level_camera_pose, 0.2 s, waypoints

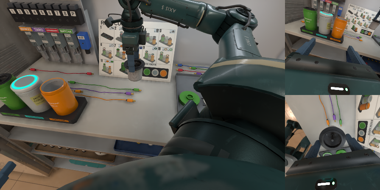R -32 274 445, 0 100 0, 15 0 99, 83. L -386 355 96, 0 18 98, 100 0 0, 105. Base. Head -48 46. Camera 483, 0 72 70, 100 0 0
R492569361500600500515500599083 L404589274500518598600500500105 B500500500 E500500

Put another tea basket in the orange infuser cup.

R477564357500600500515500599073
